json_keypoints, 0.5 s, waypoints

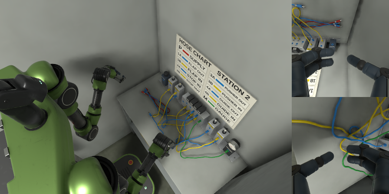R 425 -118 80, 49 2 -87, 86 16 49, 24, tips 0 -21 130, 12 20 131, -12 20 131. L 418 419 298, 57 0 -82, 0 100 0, 24, tips 0 21 130, 12 -20 131, -12 -20 131. Base. Camera 212 -380 1277, 22 48 -85, 83 -54 -10
{"right": {"points": [366.1, -120.6, 183.8, 406.5, -121.4, 68.7, 444.4, -114.2, 90.5], "thumb": [0.0, -21.4, 129.7], "index": [11.5, 20.1, 130.8], "middle": [-11.5, 20.1, 130.6]}, "left": {"points": [349.7, 418.9, 396.5, 418.4, 441.1, 298.1, 418.4, 396.8, 298.1], "thumb": [0.0, 21.3, 129.6], "index": [11.5, -20.0, 130.6], "middle": [-11.5, -20.3, 130.6]}, "base": [0.0, 0.0, 0.000]}

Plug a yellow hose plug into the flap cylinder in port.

{"right": {"points": [341.7, -111.1, 181.5, 359.3, -94.9, 61.8, 398.5, -112.8, 73.5], "thumb": [0.0, -21.7, 129.6], "index": [11.5, 20.2, 130.7], "middle": [-11.5, 19.4, 130.4]}, "left": {"points": [349.6, 419.1, 396.5, 418.3, 441.4, 298.1, 418.3, 396.8, 298.1], "thumb": [0.0, 22.0, 129.8], "index": [11.5, -20.7, 130.8], "middle": [-11.5, -20.1, 130.6]}}
